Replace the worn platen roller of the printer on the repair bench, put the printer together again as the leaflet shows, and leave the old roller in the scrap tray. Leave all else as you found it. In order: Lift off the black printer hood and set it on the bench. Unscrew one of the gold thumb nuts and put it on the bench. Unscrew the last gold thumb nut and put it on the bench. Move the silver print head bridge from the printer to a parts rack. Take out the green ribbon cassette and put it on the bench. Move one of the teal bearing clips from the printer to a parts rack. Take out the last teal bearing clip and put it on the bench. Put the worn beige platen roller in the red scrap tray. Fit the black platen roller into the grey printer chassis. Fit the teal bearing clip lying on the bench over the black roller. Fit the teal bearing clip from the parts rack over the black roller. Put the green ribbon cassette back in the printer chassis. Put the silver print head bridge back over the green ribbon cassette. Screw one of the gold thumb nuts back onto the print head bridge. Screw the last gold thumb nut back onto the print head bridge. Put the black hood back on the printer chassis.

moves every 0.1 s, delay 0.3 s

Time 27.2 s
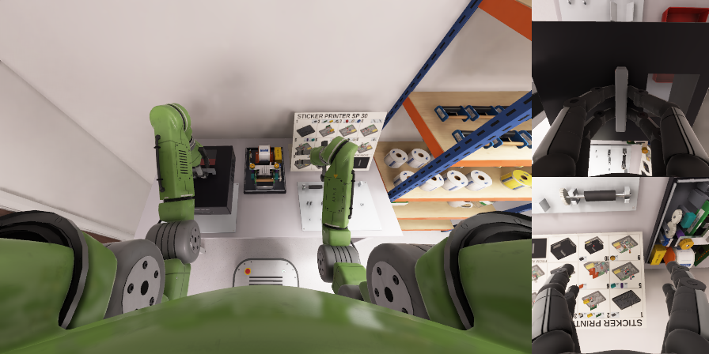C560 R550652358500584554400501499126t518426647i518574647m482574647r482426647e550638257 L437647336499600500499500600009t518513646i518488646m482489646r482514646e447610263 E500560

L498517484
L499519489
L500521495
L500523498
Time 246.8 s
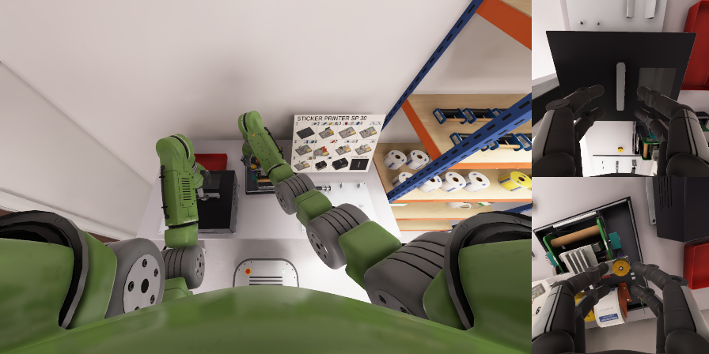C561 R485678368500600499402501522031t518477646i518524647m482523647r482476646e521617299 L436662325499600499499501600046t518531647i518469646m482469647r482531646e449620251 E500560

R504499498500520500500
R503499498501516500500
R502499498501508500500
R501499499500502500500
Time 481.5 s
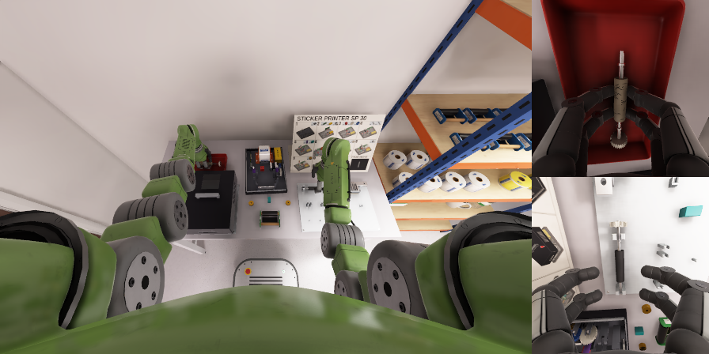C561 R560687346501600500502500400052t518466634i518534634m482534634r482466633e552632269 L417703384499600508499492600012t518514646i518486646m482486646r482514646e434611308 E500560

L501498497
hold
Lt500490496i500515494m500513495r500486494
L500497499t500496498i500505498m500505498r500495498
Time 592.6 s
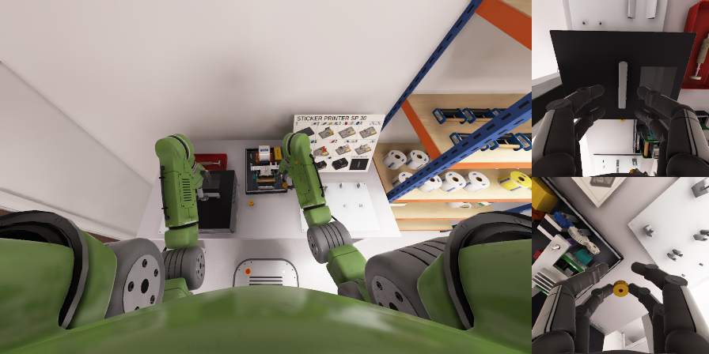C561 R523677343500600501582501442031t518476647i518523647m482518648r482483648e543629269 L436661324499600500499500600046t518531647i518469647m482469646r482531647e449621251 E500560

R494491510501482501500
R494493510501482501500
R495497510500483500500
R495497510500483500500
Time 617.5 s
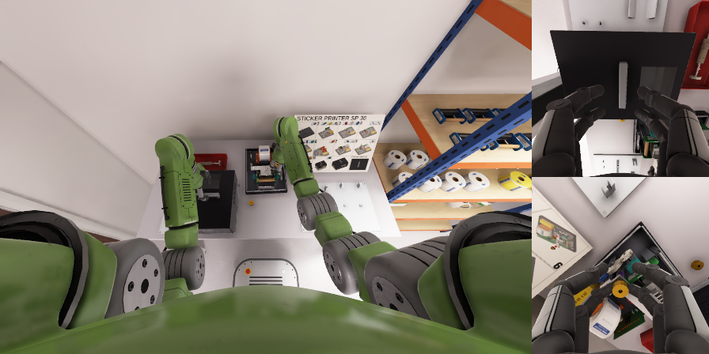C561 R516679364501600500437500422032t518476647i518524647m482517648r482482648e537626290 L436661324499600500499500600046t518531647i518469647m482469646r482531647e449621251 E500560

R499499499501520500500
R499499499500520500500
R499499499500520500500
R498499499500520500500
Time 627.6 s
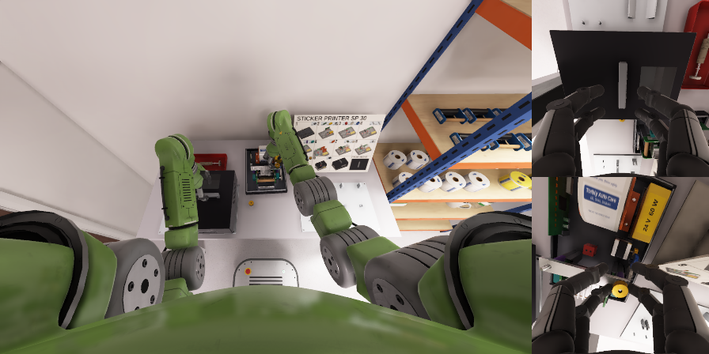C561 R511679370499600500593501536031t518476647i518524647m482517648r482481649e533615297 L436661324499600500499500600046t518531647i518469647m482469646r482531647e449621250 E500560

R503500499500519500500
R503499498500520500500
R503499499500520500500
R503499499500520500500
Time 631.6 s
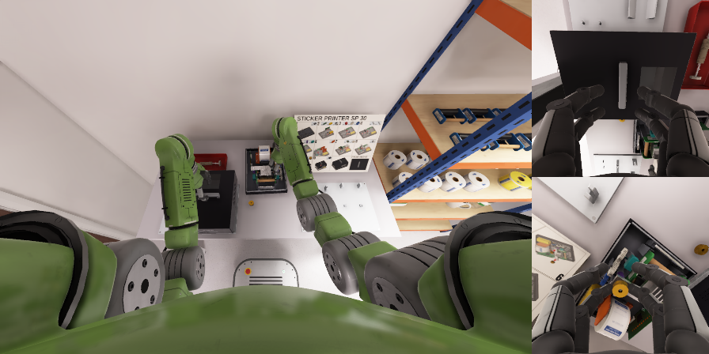C561 R515679363502600500422501437031t518476647i518524647m482517648r482482649e536626289 L436661324499600500499500600046t518531647i518469647m482469646r482531647e449621251 E500560

R498500499500520500500
R498500499500519500500
R498500498501519500500
R499500498501516500500
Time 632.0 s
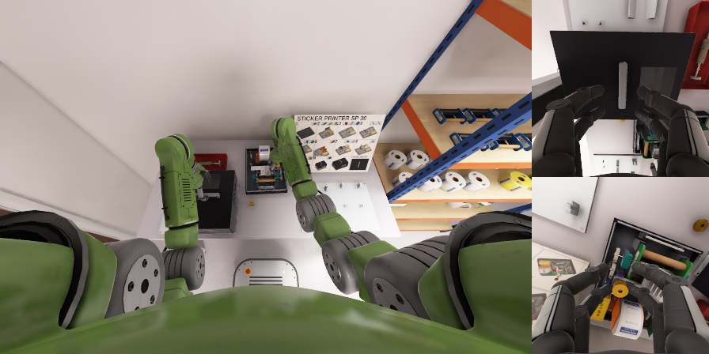C561 R514679362502600499407501462031t518476647i518524647m482517648r482482649e536627289 L436661324499600500499500600046t518531647i518469647m482469646r482531647e449621251 E500560

hold
hold
hold
Rm500498499r500505499
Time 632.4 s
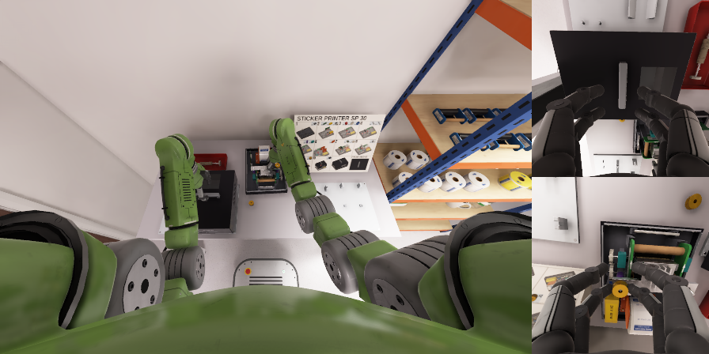C561 R513679362501600500401501485031t518476647i518524647m482517648r482482649e536628288 L436661324499600500499500600046t518531647i518469647m482469646r482531647e449621251 E500560

R501499499m500499500r500501500
R501499499499500501500t500499500i500501500m500501500r500499500
R501498499t500498500i500502500m500501500r500498500
R501498499500496500500t500497500i500503500m500501500r500497500
R502499499500489500500t500498500i500502500m500501500
R503499499500483500500t500501500i500499500m500501499
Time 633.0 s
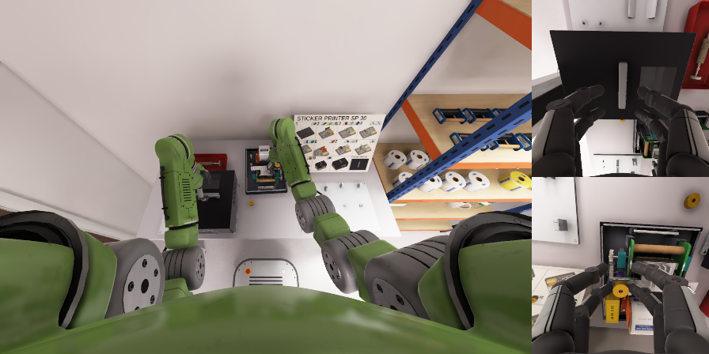C561 R513679362501600499401501485032t518476647i518524647m482519648r482481649e536628288 L436661324499600500499500600046t518531647i518469647m482469646r482531647e449621250 E500560

R504499500500480500500t500503500i500498500m500502499r500498499
R503499500500480500500r500499499
R503500500500480500500t500501500m500504499r500496498
R503500500500480500500i500499500
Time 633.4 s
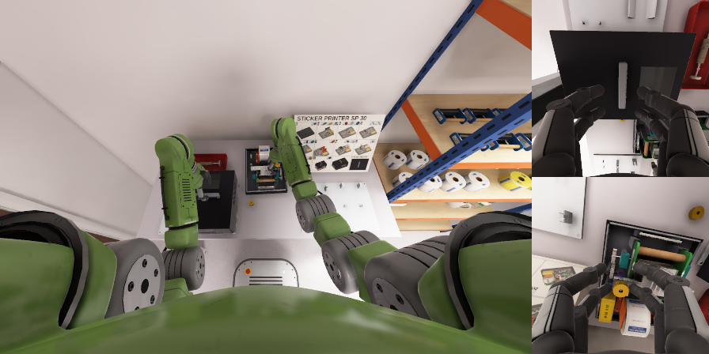C561 R514679362501600499405501469035t518474647i518526647m482521648r482478649e536627288 L436661324499600500499500600046t518531647i518469647m482469646r482531647e449621250 E500560

R504500501500480500500m500502499r500498499
R504499501500480500500r500500499
R503499501500481500500
R503499501500481500500r500501500
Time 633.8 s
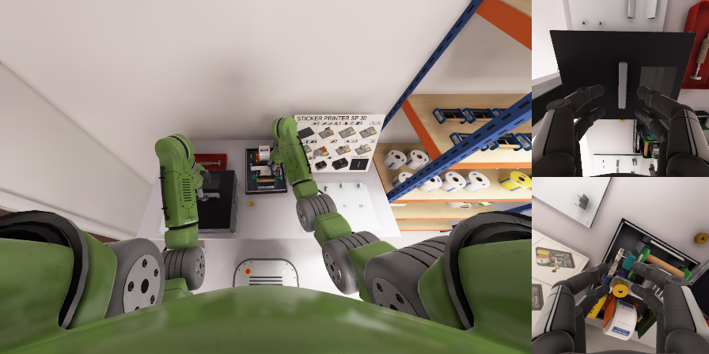C561 R515679362501600499418500443032t518476647i518524647m482524647r482475647e536627289 L436661324499600500499500600046t518531647i518469647m482469646r482531647e449621250 E500560

R503500501501480501500
R503500501501480501500
R502499501500481500500
R501498502500481500500
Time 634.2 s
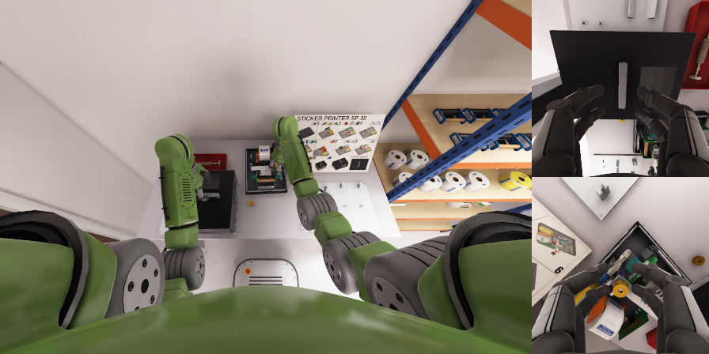C561 R516679363501600499437500422031t518476647i518524647m482524646r482476647e536626290 L436661324499600500499500600046t518531647i518469647m482469646r482531647e449621250 E500560

R501499502500480500500
R501500502500480500500
R501499502500481500500
R501499502501481500500
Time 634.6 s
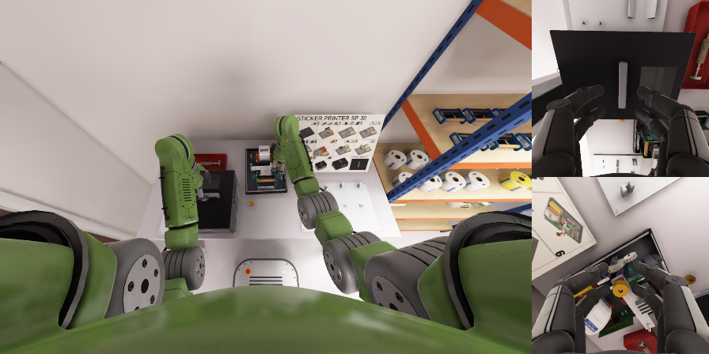C561 R517679364501600500461500408031t518476647i518524647m482524646r482476647e537625290 L436661324499600500499500600046t518531647i518469647m482469646r482531647e449621250 E500560

R501499502501480500500
R501499502500480500500
R500499502500481500500
R500499502500481500500
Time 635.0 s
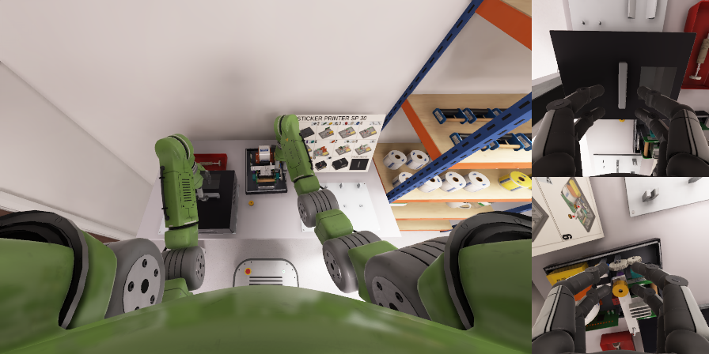C561 R517679365501600500488500401031t518476647i518524647m482524646r482476647e537624291 L436661324499600500499500600046t518531647i518469647m482469646r482531647e449621250 E500560

R500499503500480501500
R500499503500480501500
R500500502501481500500
R499499501501481500500
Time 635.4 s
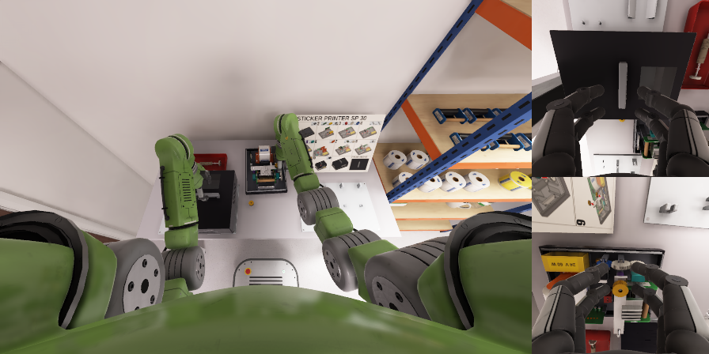C561 R517679367501600500517500401031t518476647i518524647m482524646r482476647e536622292 L436661324499600500499500600046t518531647i518469647m482469646r482531647e449621250 E500560

R499499501500480500500
R499499502500480500500
R499499502500481500500
R499500501500481500500
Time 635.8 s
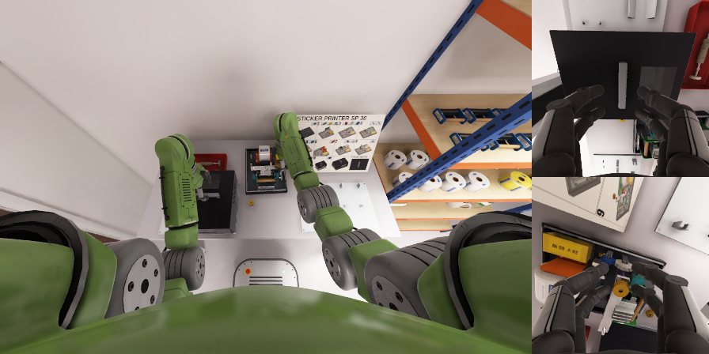C561 R516679368500600501543500410031t518476647i518524647m482524646r482476647e536621293 L436661324499600500499500600046t518531647i518469647m482469646r482531647e449621250 E500560

R498499501500480500500
R498499501500480501500
R498499501501481501500
R499499501501481500500
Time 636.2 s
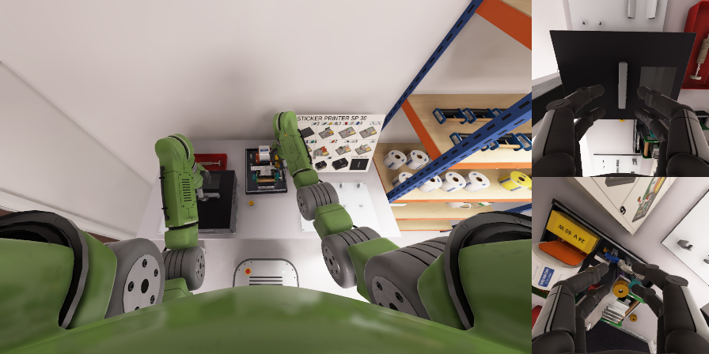C561 R516679369500600500567500426031t518476647i518524647m482524646r482476647e536619295 L436661324499600500499500600046t518531647i518469647m482469646r482531647e449621250 E500560

R498500500500480500500
R498499500500480500500
R498499500500480500500
R498499500500481500500
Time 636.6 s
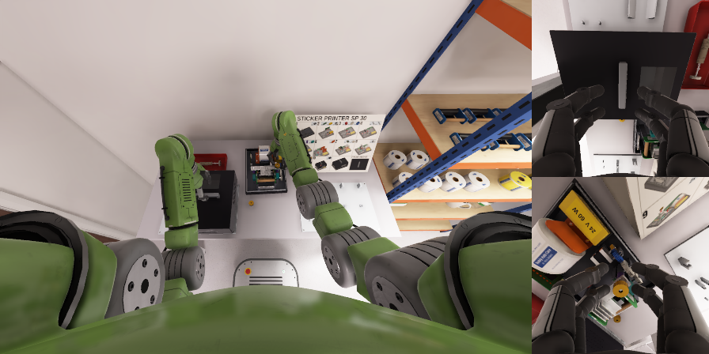C561 R515679370500600501585501447031t518476647i518524647m482524646r482476647e535618295 L436661324499600500499500600046t518531647i518469647m482469646r482531647e449621250 E500560

R498499500500481500500
R498498500501481501500
R497499499501480501500
R498499499500480500500
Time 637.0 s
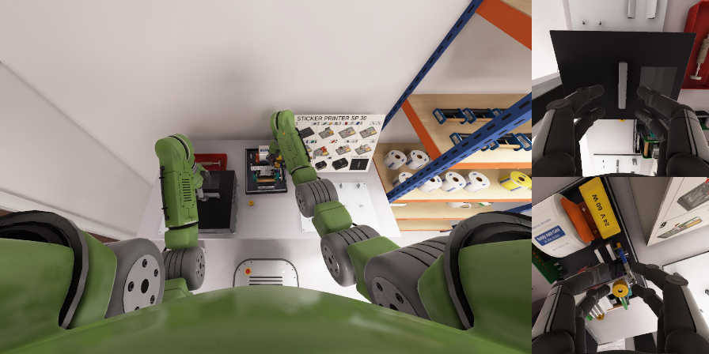C561 R514679370500600500596500473031t518476647i518524647m482524646r482476647e535617296 L436661324499600500499500600046t518531647i518469647m482469646r482531647e449621250 E500560

R498499499500480500500
R497499499500481500500
R497500498500481500500
R498499498500481500500
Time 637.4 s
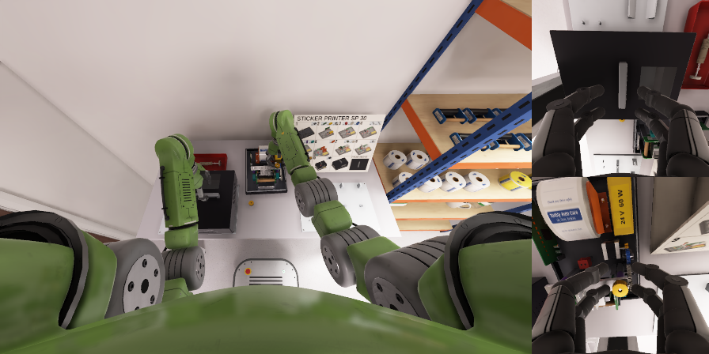C561 R513679370499600500600501501031t518476647i518524647m482524646r482476647e534616296 L436661324499600500499500600046t518531647i518469647m482469646r482531647e449621250 E500560

R498499498500480500500
R497500497500480500500
R497499497500480501500
R498499497500481501500
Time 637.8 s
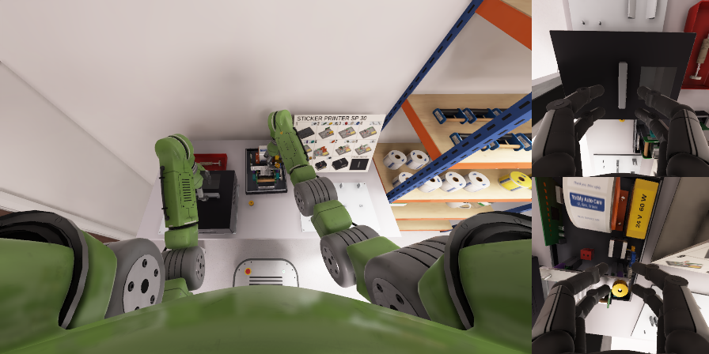C561 R512679370499600500596501529031t518476647i518524647m482524646r482476647e534615297 L436661324499600500499500600046t518531647i518469647m482469646r482531647e449621250 E500560

R498499498500481500500
R498500497500480500500
R498499497500480500500
R499500497500485500500
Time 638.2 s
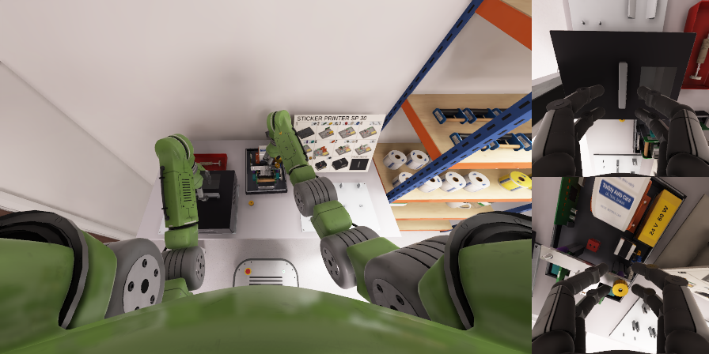C561 R510679370499600500584501554031t518476647i518524647m482524646r482476647e533615296 L436661324499600500499500600046t518531647i518469647m482469646r482531647e449621250 E500560

hold
R501499499500498500500
hold
R501499499
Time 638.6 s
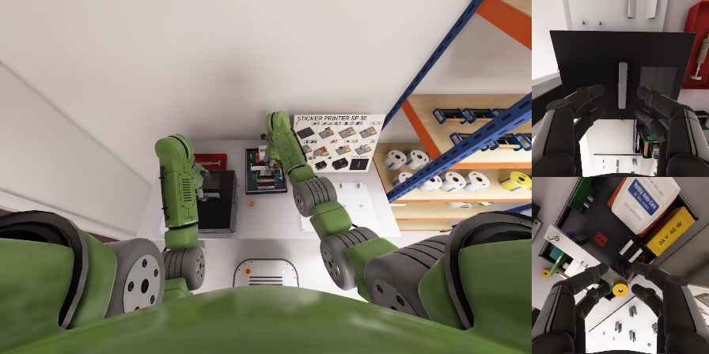C561 R510679369499600499568501573031t518476647i518524647m482524646r482476647e533614296 L436661324499600500499500600046t518531647i518469647m482469646r482531647e449621250 E500560

Rm500493501r500508500
hold
Rm500492500r500508500
Rm500493499r500509499
Rm500490498r500509499
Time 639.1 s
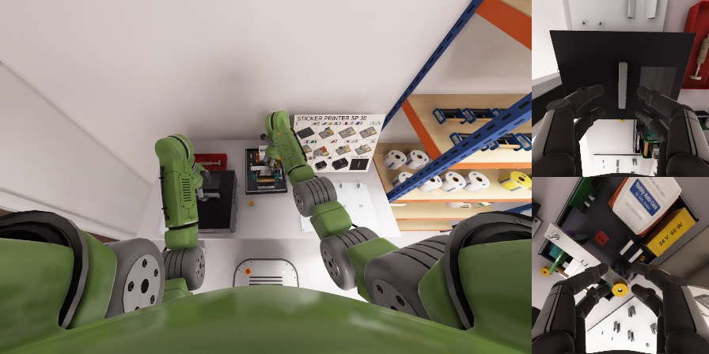C561 R510679369499600499568501573031t518476647i518524647m482523647r482478647e533614296 L436661324499600500499500600046t518531647i518469647m482469646r482531647e449621250 E500560

Rr500510498
Rm500489498r500512497
Rm500488496r500514495
Rm500486495
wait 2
R501499500501504501500
R502499500501512501500
R503499501500517500500
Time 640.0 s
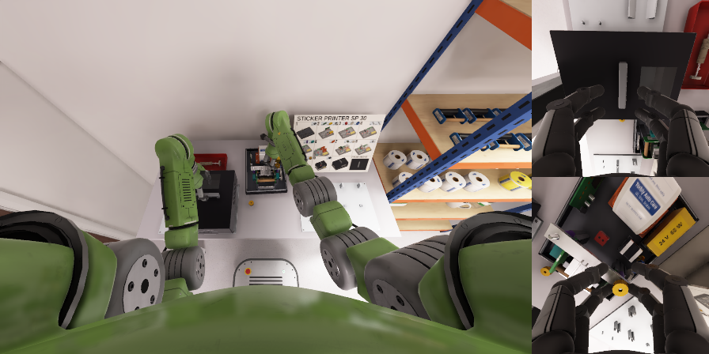C561 R510679369499600499568501573031t518476647i518524647m482517648r482482648e533614296 L436661324499600500499500600046t518531647i518469647m482469646r482531647e449621250 E500560

R503500501500519500500
R503500501500520500500
R503499500500520500500
R504499500500520500500
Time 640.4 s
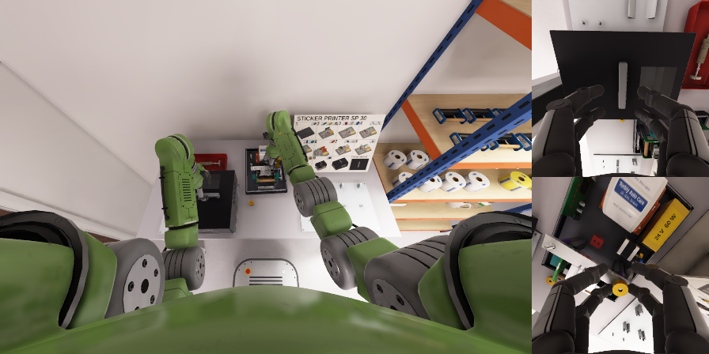C561 R510679370499600499580501561031t518476647i518524647m482517648r482482648e533614296 L436661324499600500499500600046t518531647i518469647m482469646r482531647e449621250 E500560

R504500500500520500500
R504500500500520500500
R503500500500519499500
R503500499500519499500
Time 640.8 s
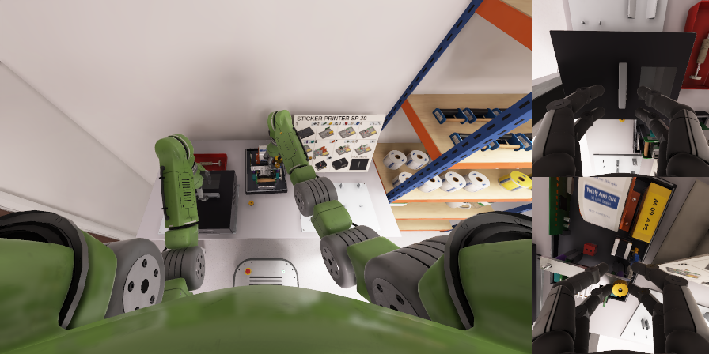C561 R511679370498600500594502535031t518476647i518524647m482517648r482482648e533615296 L436661324499600500499500600046t518531647i518469647m482469646r482531647e449621250 E500560

R503500499500520500500
R504499499501520500500
R504499499501520500500
R504499499500519500500
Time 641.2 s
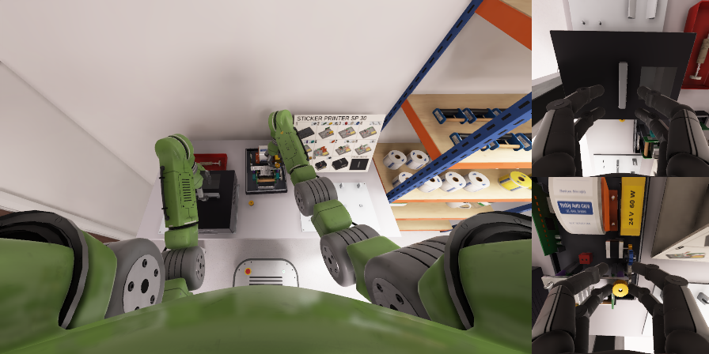C561 R512679370499600500600501508031t518476647i518524647m482517648r482482648e534616297 L436661324499600500499500600046t518531647i518469647m482469646r482531647e449621250 E500560

R504499498500520500500
R504499498500520500500
R504499498500520500500
R504499498500519500500
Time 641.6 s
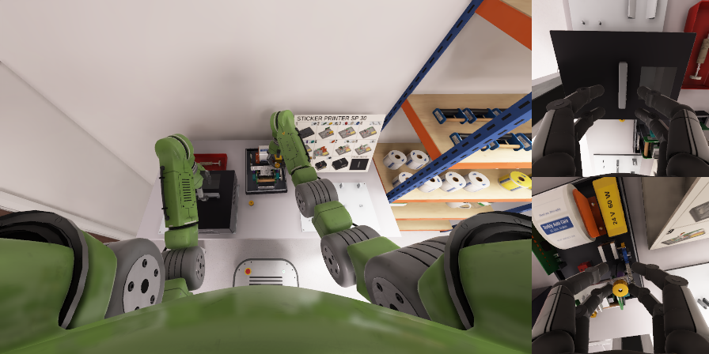C561 R514679370499600500598501480031t518476647i518524647m482517648r482482648e535617296 L436661324499600500499500600046t518531647i518469647m482469646r482531647e449621250 E500560

R504499498500519500500
R504499497500519500500
R503499497500520499500
R503499497500520499500
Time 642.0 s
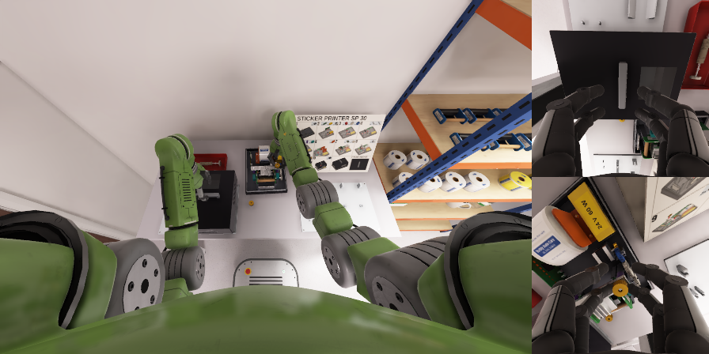C561 R515679370499600501588501453031t518476647i518524647m482517648r482482648e535618296 L436661324499600500499500600046t518531647i518469647m482469646r482531647e449621250 E500560

R503499497500520500500
R503499497500519500500
R503499497500519500500
R503499497500520500500
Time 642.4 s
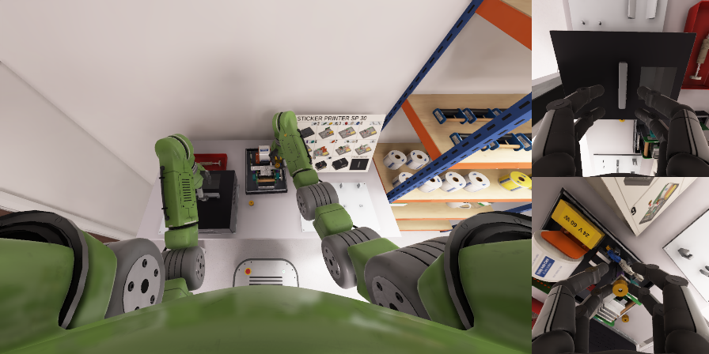C561 R516679369500600501572500430031t518476647i518524647m482517648r482482648e536619295 L436661324499600500499500600046t518531647i518469647m482469646r482531647e449621250 E500560

R502499496500520500500
R502499496500519500500
R502499496500519500500
R502499496500520500500
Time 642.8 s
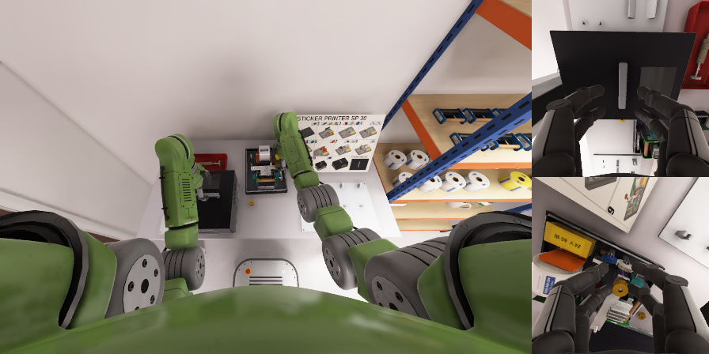C561 R517679368500600501549501413031t518476647i518524647m482517648r482482648e536621294 L436661324499600500499500600046t518531647i518469647m482469646r482531647e449621250 E500560

R502499496500520500500
R501499496500520500500
R501499496500520500500
R501499497500519500500
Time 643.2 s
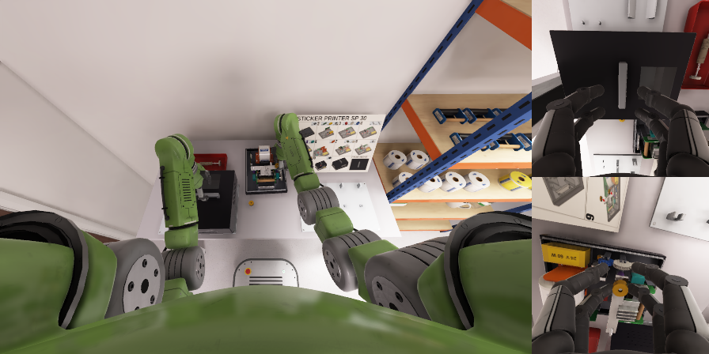C561 R517679367501600501523501403031t518476647i518524647m482517648r482482648e537622292 L436661324499600500499500600046t518531647i518469647m482469646r482531647e449621250 E500560

R501499496500519500500
R501499496500520500500
R500499496500520500500
R500499496499520500500
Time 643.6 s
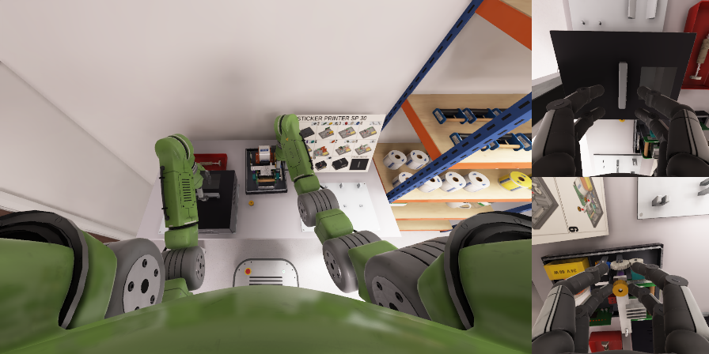C561 R517679366501600501495501400031t518476647i518524647m482518648r482482648e537623292 L436661324499600500499500600046t518531647i518469647m482469646r482531647e449621250 E500560

R500499496500520500500
R500499497500520500500
R500500497500519500500
R499499497500519500500
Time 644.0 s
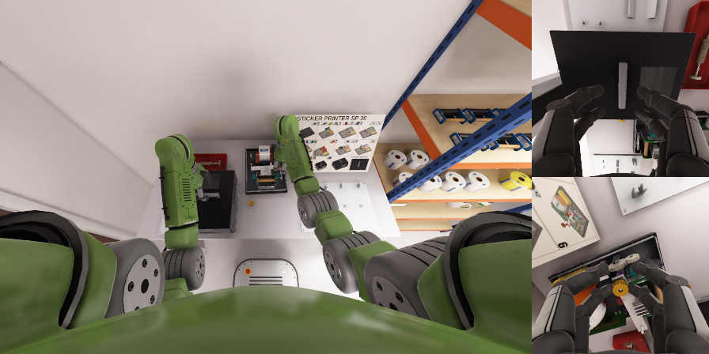C561 R517679365501600500467500406031t518476647i518524647m482518648r482482648e537624291 L436661324499600500499500600046t518531647i518469647m482469646r482531647e449621250 E500560

R499499496500520500500
R499499496500520500500
R499499496500520500500
R498499496500520500500
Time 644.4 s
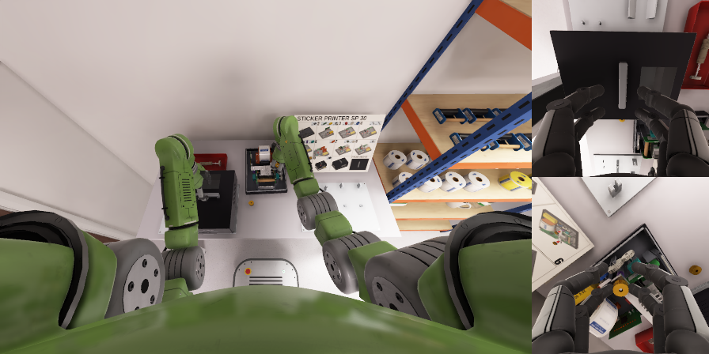C561 R516679364501600500442501418031t518476647i518524647m482518648r482482648e537625290 L436661324499600500499500600046t518531647i518469647m482469646r482531647e449621250 E500560

R498500496500520500500
R498499497500519500500
R498499497500519500500
R498499497500520500500
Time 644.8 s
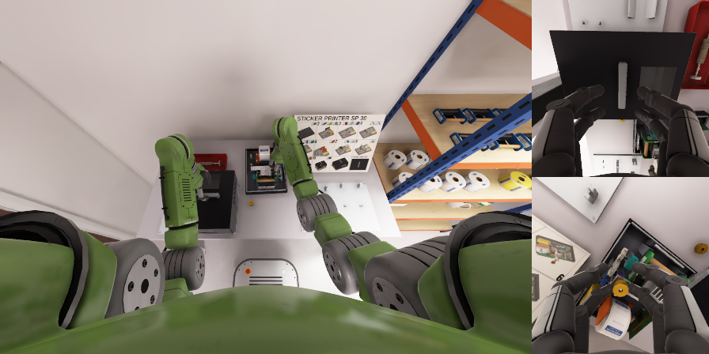C561 R515679363501600499421501438031t518476647i518524647m482518648r482482648e536626289 L436661324499600500499500600046t518531647i518469647m482469646r482531647e449621250 E500560

R498499498500520500500
R497499498500520500500
R498499498500519500500
R498499498500515500500
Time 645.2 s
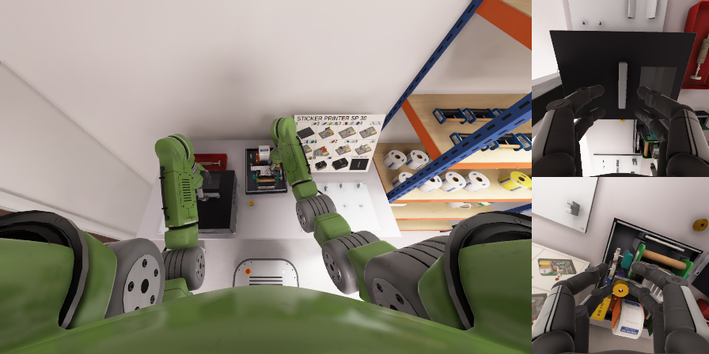C561 R514679362501600499407501463031t518476647i518524647m482518648r482482648e536627288 L436661324499600500499500600046t518531647i518469647m482469646r482531647e449621250 E500560

R499499499500508500500
hold
hold
Rm500496499r500504499
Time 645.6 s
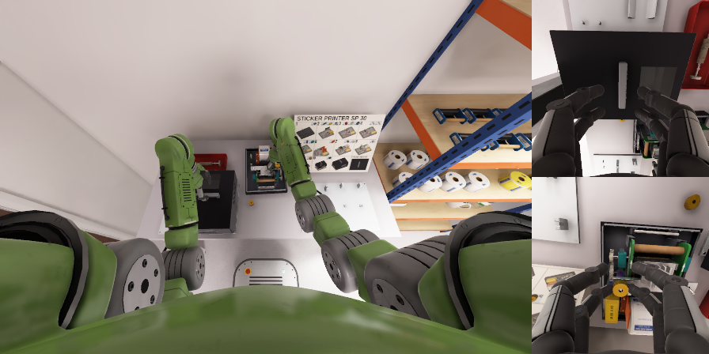C561 R513679362501600499401501486031t518476647i518524647m482518648r482482648e535627289 L436661324499600500499500600046t518531647i518469647m482469646r482531647e449621250 E500560

Rm500499500r500501500
Ri500501500m500501500r500499500
R501499499501500501500t500498500i500502500
R501499499501499501500t500497500i500503500m500502499r500499499
R502499498501492500500t500498500i500502500r500499500
R502498499500485500500t500501500i500499500m500501500r500499500
R503499499500481500500t500503500i500498500m500501500r500499500
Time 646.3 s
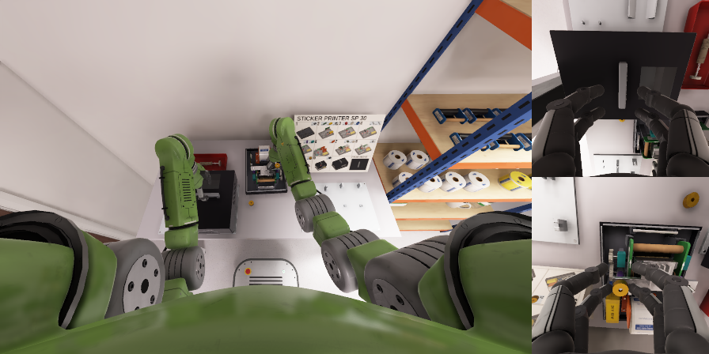C561 R513679362501600499401501486033t518476647i518525647m482519648r482480648e536628289 L436661324499600500499500600046t518531647i518469647m482469646r482531647e449621250 E500560

R504500500500480500500t500502500m500503500r500497499
R504500500500480500500
R503499501500480500500m500504499r500496499
R503500501500480500500m500502499
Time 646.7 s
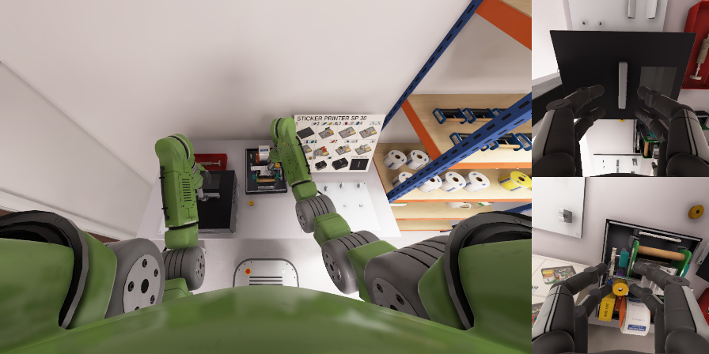C561 R514678362501600500405501469034t518475647i518525647m482521648r482479648e536627288 L436661324499600500499500600046t518531647i518469647m482469646r482531647e449621250 E500560

R503500500500480500500r500499499
R503499501500480500500
R503499501501481500500
R503499502501481500500m500499500
